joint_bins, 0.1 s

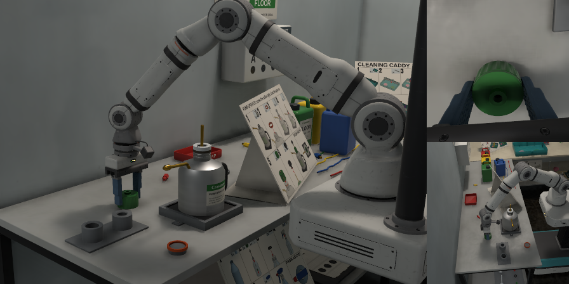R joints -21 54 84 0 42 21, 636 226 785, 0 0 -100, -1 100 0, 55. Torso joints 480. Base. Camera -383 1139 1309, 60 -75 -26, -78 -63 2

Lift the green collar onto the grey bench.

128 128 128 128 128 128 169 128 128 128 128
